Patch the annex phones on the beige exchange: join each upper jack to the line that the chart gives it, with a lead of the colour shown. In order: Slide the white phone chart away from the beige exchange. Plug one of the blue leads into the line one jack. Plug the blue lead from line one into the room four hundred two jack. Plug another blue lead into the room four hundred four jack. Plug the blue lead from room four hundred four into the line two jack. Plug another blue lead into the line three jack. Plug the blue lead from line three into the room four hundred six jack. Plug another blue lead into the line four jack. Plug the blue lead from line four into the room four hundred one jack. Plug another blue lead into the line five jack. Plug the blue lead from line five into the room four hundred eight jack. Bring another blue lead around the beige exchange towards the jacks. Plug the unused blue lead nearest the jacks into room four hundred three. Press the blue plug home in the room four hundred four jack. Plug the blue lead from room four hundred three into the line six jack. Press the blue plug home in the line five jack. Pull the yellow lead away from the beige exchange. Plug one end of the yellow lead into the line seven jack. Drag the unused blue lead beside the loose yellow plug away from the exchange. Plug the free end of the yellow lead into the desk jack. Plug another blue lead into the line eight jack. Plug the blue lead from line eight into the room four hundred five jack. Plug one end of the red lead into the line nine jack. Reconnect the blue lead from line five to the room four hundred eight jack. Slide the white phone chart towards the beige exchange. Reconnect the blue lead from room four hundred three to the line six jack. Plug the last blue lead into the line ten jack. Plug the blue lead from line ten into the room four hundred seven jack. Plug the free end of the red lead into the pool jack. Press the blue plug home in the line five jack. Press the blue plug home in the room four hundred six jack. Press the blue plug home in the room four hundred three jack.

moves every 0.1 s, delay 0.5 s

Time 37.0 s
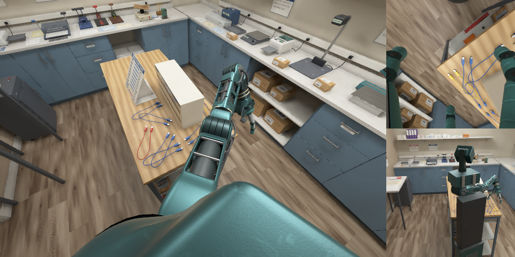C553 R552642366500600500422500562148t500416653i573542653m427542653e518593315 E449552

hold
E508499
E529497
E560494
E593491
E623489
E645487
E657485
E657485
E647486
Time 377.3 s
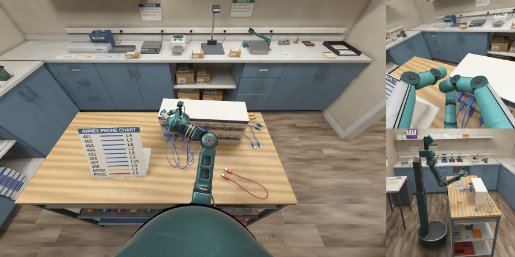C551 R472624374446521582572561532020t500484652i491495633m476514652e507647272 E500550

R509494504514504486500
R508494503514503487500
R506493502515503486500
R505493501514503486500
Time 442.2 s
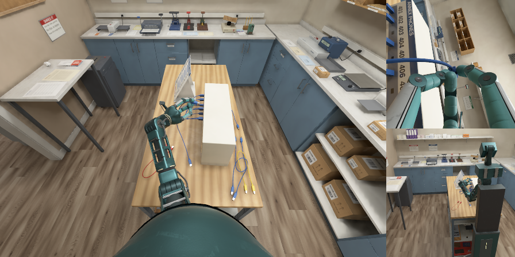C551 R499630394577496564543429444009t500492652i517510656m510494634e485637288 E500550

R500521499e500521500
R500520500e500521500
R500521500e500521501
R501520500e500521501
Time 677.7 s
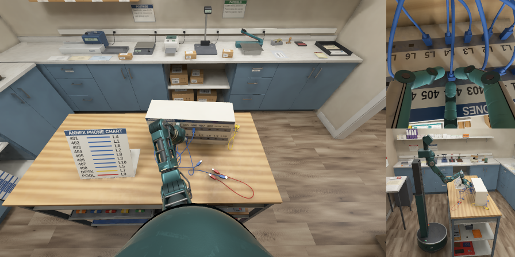C551 R479670381497571570419457540023t500479651i515509650m482510653e487638287 E500550

hold
hold
hold
R501491496
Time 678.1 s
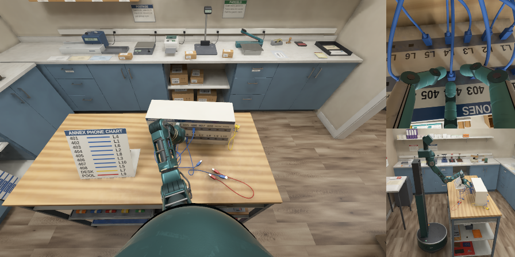C551 R479670381497571570419457540026t500483653i523513652m482510653e487638288 E500550

R502483492500501501500
R503479487502504503500
R505481483504507504500
R507488480506511505500
R510495478507514506500
R514501477508515507500
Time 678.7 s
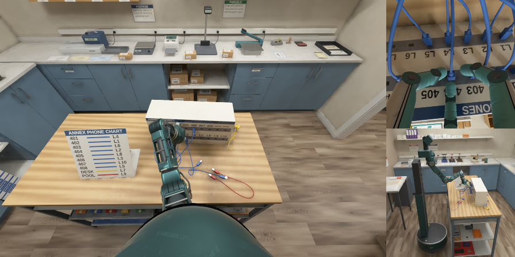C551 R479669381497571570419457540026t500484653i523513652m482510653e487638287 E500550

R518504476507516506500
R523510475505517505500
R527515475504517503500
R530522477503516502500
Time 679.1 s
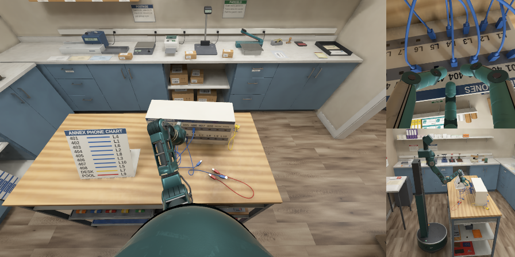C551 R481661374500568574426451545026t500484653i523514652m482510653e488641283 E500550

R530527478502516501500
R529531480500515500500
R526535482498514499500
R521539486496513500500
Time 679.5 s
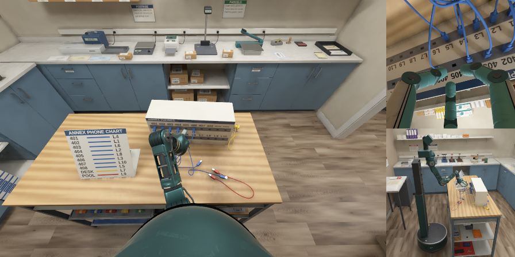C551 R488663365512561578442440555026t500484653i524514652m482510653e491646273 E500550

R515542489495512501500
R508544493493512502500
R503544495492511503500
R500533498493508503500
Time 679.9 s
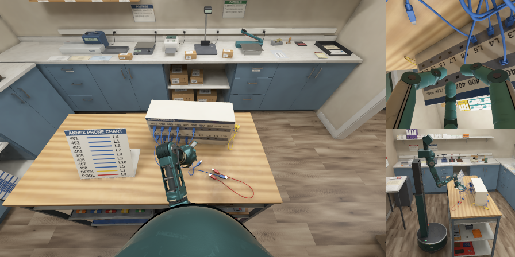C551 R501673356529559575457438565026t500484653i524514652m482510653e495650264 E500550

R500521498495505502500
R499509499
R500502499499501501500
hold
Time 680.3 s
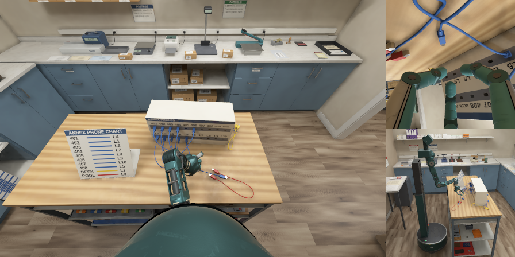C551 R508691350541564565470442576026t500484653i524514652m482510653e497650263 E500550

hold
Rt500508500i502501501
hold
hold
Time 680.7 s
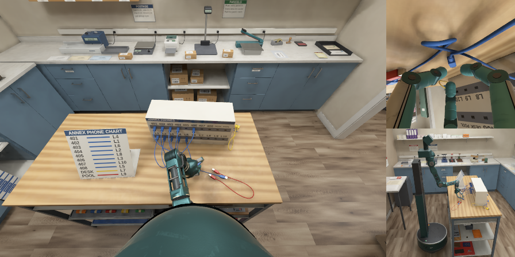C551 R509701349545569556478447582026t500484653i524514652m482510653e496648267 E500550

R500500500
hold
hold
hold
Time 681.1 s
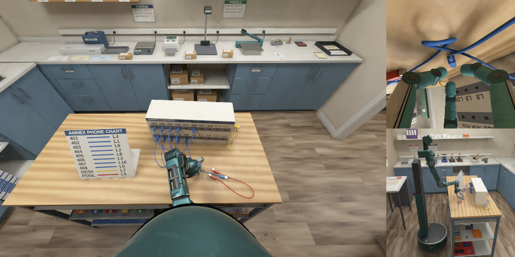C551 R509701349544570556479447582025t500486653i524514652m482510653e496648268 E500550

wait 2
R502501501
R505503501500499499500
R505505501
R503508500
R502509500
R501508500
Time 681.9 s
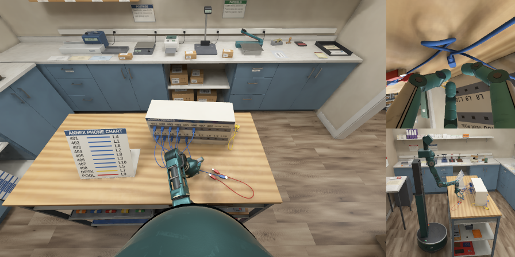C551 R509701349544570556479447582022t500492653i525515653m482510653e496648268 E500550

R500506500
R499505500
R499503501
R499501501
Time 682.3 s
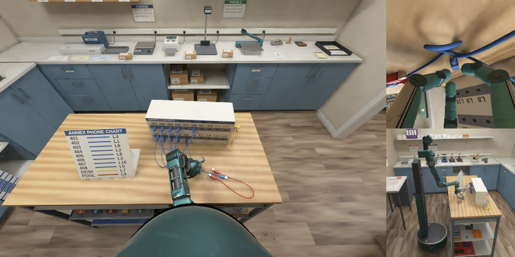C551 R510703350545569556478448582022t500492653i525515653m482510653e496648268 E500550

R499500501
hold
hold
hold
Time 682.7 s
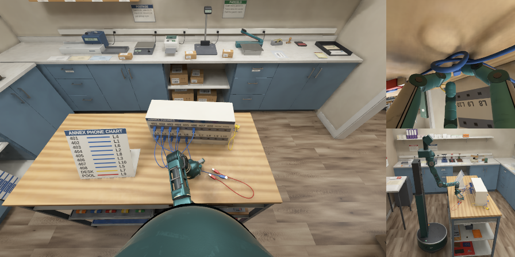C551 R510706350545569557478447582022t500492653i525515653m482510653e496648268 E500550

hold
hold
Ri491495502
Ri488493499
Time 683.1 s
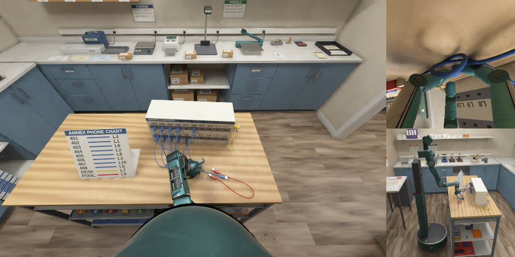C551 R510706350545569557478447582022t500492653i525515653m482510653e496648268 E500550

Ri486492497
Ri483490493
Rt500501499i482490491
Rt500503498i482490490
Rt500506496i482490490
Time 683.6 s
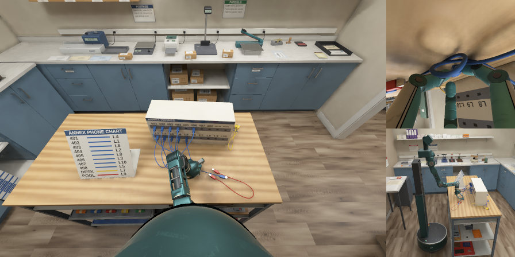C551 R510706350545569557478447582021t500492653i524514654m482510653e496648268 E500550

Rt500509494i482490489
Rt500512493
hold
hold
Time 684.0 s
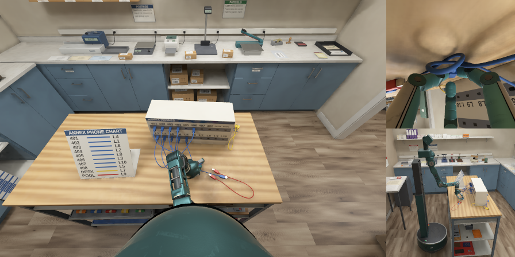C551 R510706350545569557478447582016t500489654i516509653m482510653e496648268 E500550

hold
hold
Rt500501500i487492492
Rt500496500i509505499
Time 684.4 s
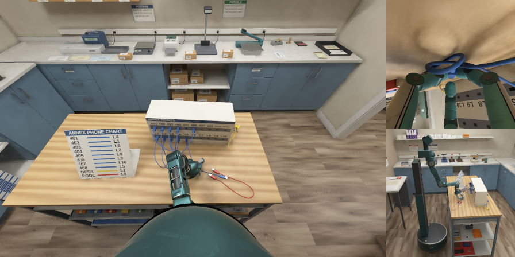C551 R510706350545569557478447582016t500489652i514508652m482510653e496648268 E500550

Rt500495500
Rt500495499i508505498
Ri509505500
Rt500497501i504502501
Rt500500502i501501502
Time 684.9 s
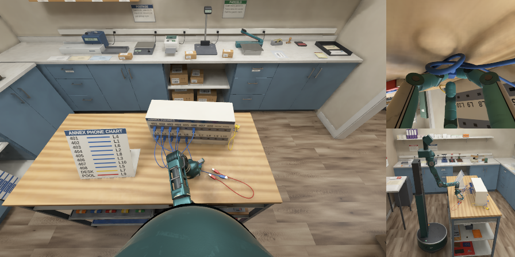C551 R510706350545569557478447582016t500488653i515508652m482510653e496648268 E500550

Rt500502503
Rt500503504i498499501
Rt500503503
Rt500501501
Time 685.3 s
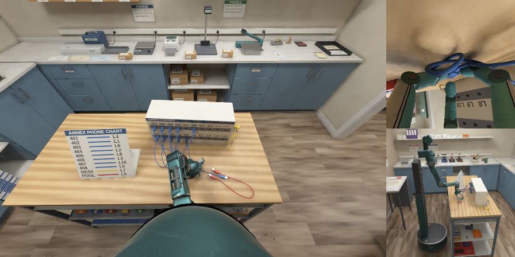C551 R510706350545569557478447582025t500485651i524514650m482510653e496648268 E500550

Rt500498499
Rt500493498
Rt500489498
Rt500489498
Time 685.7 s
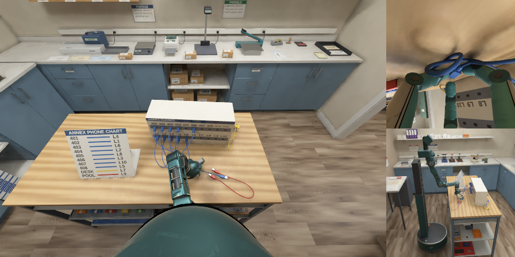C551 R510706350545569556478448582024t500488653i525515653m482510653e496648269 E500550

Rt500491498
Rt500496501
Rt500502504
hold
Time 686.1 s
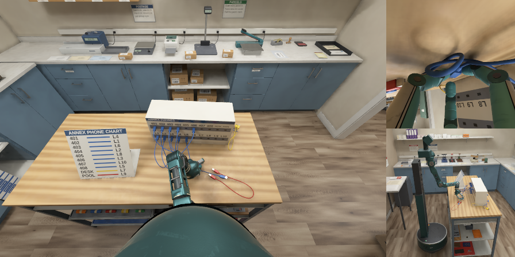C551 R510706350545569557478447582023t500489653i524514653m482510653e496648268 E500550

hold
hold
Rt500498501
hold
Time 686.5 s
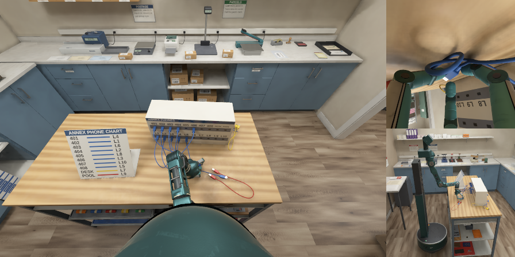C551 R510706350545569557478447582028t500481649i524514653m482510653e496648268 E500550

hold
R500499501
R500496501
R500493501500502500500
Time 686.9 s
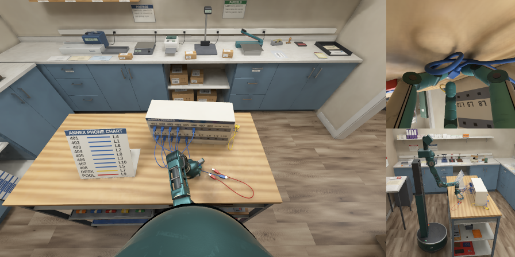C551 R510706350545569556478448582025t500486652i524514653m482510653e496648269 E500550

R499490500500505499500t500500501
R497491499500509499500i501500500
R496494498500513499500
R496497497500515500500
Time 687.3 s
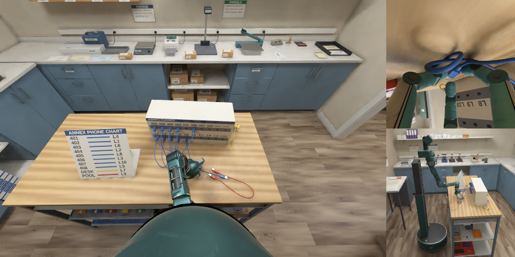C551 R510706350545570556478448582026t500485653i524514653m482510653e496648268 E500550

R496498498501516500500
R496499498501516500500
R496500498500516499500
R496500498500513500500
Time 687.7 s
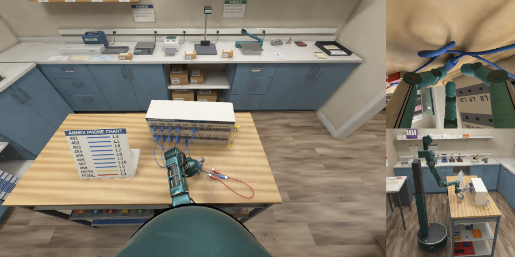C551 R510702350550569552485448584026t500484654i524514653m482510653e495647270 E500550

R498500499500508500500
R499500499500504500500
hold
hold
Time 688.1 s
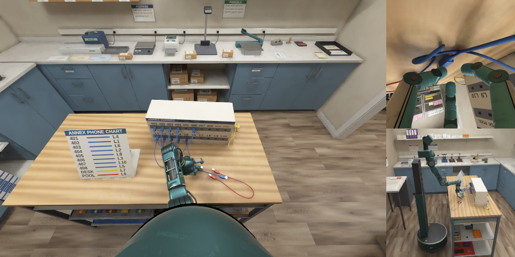C551 R508702348561568540504447585027t500484654i525514653m482510653e492645276 E500550

R501500499501500502500
R501499497502499503500
R502499494503497505500
R502499491504496507500
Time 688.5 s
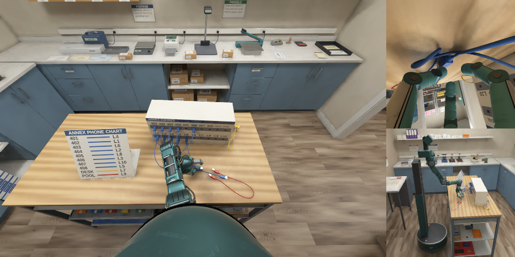C551 R508702347565568533513447584027t500484654i525514653m482510653e491642280 E500550

R502498491505496509500
R502499493505495509500
R502500497505495508500
R501503499505495508500
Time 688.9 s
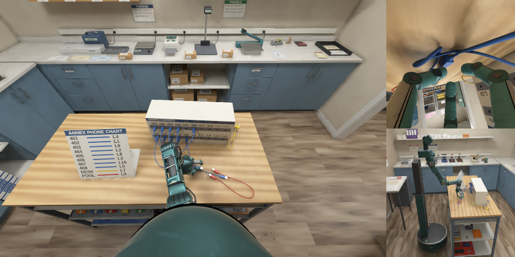C551 R508701346563569535514446583027t500484654i525514653m482510653e492643279 E500550

R501505500505496507500
R502507502504496505500
R502506505503497503500
R502504507501498501500
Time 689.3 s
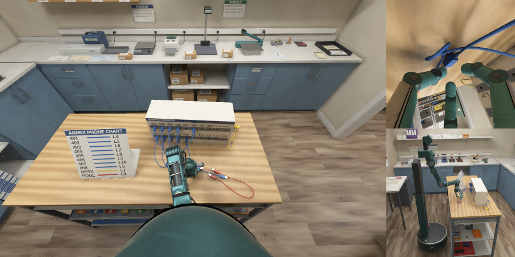C551 R508701344551574543515442580027t500484654i525514653m482510653e496648270 E500550

R502503508
R502502509500498500500
R502502509
R503502508499499499500
